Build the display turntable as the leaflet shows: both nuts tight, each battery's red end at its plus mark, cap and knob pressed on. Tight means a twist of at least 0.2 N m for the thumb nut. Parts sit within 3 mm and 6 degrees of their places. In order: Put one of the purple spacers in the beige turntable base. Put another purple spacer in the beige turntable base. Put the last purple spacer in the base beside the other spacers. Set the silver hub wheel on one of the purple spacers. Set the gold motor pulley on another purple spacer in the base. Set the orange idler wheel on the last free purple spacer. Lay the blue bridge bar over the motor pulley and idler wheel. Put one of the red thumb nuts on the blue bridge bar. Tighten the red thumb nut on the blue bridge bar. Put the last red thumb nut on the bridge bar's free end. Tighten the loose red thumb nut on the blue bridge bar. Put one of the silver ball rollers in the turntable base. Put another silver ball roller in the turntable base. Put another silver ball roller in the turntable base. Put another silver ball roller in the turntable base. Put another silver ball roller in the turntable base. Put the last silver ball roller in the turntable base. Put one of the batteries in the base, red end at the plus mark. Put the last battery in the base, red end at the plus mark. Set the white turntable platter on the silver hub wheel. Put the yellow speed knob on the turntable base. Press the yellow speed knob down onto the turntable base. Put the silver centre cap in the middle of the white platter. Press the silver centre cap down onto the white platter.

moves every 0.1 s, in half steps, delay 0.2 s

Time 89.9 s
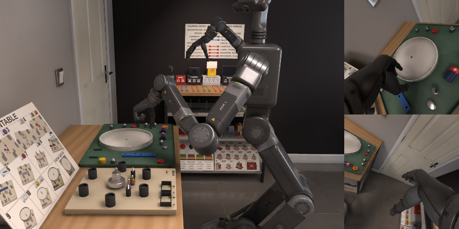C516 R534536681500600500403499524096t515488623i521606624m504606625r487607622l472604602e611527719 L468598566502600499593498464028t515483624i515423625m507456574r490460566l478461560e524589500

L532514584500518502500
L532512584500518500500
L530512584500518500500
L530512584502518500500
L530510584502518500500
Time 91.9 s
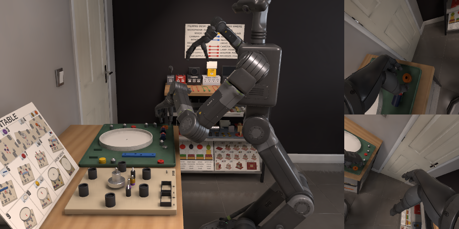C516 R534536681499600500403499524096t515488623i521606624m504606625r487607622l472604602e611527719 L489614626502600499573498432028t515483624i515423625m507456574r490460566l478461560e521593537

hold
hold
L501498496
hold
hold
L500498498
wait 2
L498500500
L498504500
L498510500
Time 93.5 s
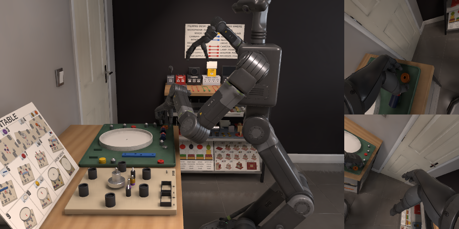C516 R534536681500600500403499524096t515488623i521606624m504606625r487607622l472604602e611527719 L489618626502600499573498432028t515483624i515423625m507456574r490460566l478461560e522594536

hold
hold
hold
Lt500494500i500505500
hold
Li500506500
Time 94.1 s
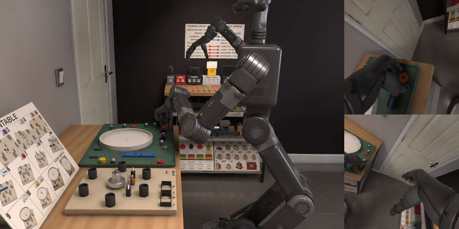C516 R534536681500600500403499524096t515488623i521606624m504606625r487607622l472604602e611527719 L489620627502600499573499432027t515482624i515424626m507456574r490460566l478461560e522594536

Lt500496500i500506500
Lt500496500i500506500
Li500506500
Lt501500500i500502500
Lt501494499i501507498m500500499r500500499l500499499
Lt501488497i502512496m500500497r500500497l501500497
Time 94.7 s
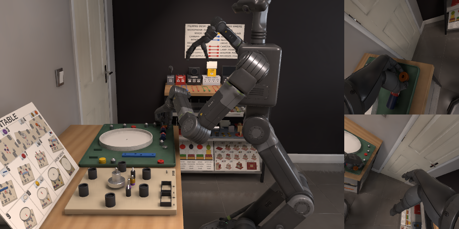C516 R534536681500600500403499524096t515488623i521606624m504606625r487607622l472604602e611527719 L489620627502600500573499432017t515476625i515432626m507456574r490460566l478461560e522594536

Lt501485496i502514496l501499497
Lm500500497r500500497
Lt501485497m500500497r500500497l501500498
Lm500500497l500500498
Li502514496m500500497r500500497l500500498
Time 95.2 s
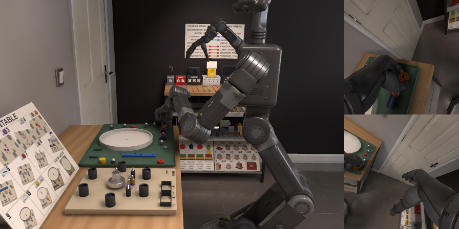C516 R534536681500600500403499524096t515488623i521606624m504606625r487607622l472604602e611527719 L489620627502600499573499432015t515475624i515433625m507456570r490460562l479460556e522594536

hold
Lm500500497r500499497l500499498
L502494498
L502490498t501486496m500500497r500499498l500499498
L500482500
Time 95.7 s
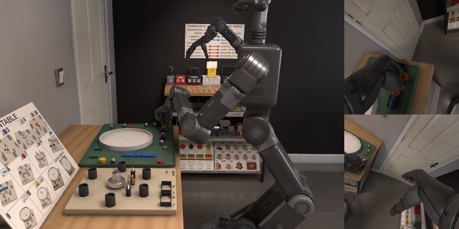C516 R534536681500600500403499524096t515488623i521606624m504606625r487607622l472604602e611527719 L489619627502600499573498432015t515475624i515433625m507456565r490459558l478459553e522594536

L498474500
L497464496m500499499r500499499l500499499
L496456491
L492444477500498500500
L485436464500496500500
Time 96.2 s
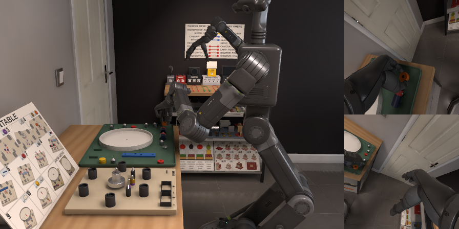C516 R534536681500600500403499524096t515488623i521606624m504606625r487607622l472604602e611527719 L488612626501600500573499432015t515475624i515433625m507455563r490458556l478458551e520592537

L480438449500492500500
L479448441500490500500e470472461
L477466429500488500500e469468441
L477480421500484500500
L478490413500482498500
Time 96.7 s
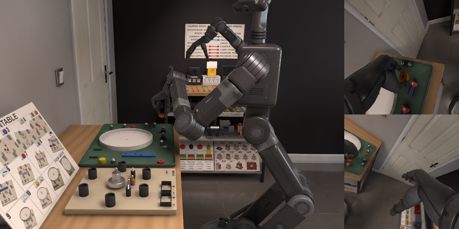C516 R534536681499600500403499524096t515488623i521606624m504606625r487607622l472604602e611527719 L484599613501600500578499437015t515475624i515433625m507455563r490458556l478458551e513586528

L477492409500482498500
L477494407500482500500
L479494408498482500500
L479494408498482500500
L477492409500482500500e514486432
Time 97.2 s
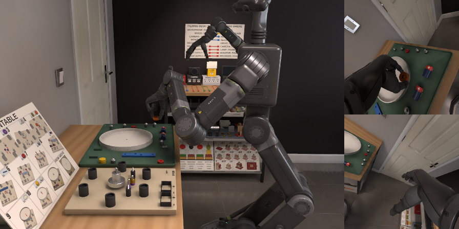C516 R534536681499600500403499524096t515488623i521606624m504606625r487607622l472604602e611527719 L478597590501600500587499451015t515475624i515433625m507455563r490458556l478458551e516586511

L475492409500482498500
L475492411500482498500
L475494411500482500500
L477496411500482500500
L477496411500482500500
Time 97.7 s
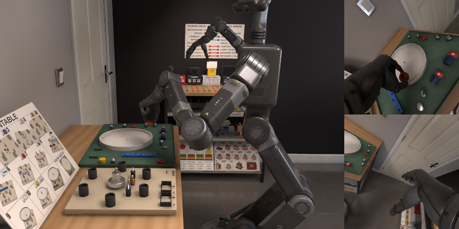C516 R534536681500600500403499524096t515488623i521606624m504606625r487607622l472604602e612527719 L472595567502600500594499465015t515475624i515433625m507455563r490458556l478458551e521582493

L479498408498480500500
L485500407498476500500
L493502408500474500500
L499502407500474500500
L503500406500472500500
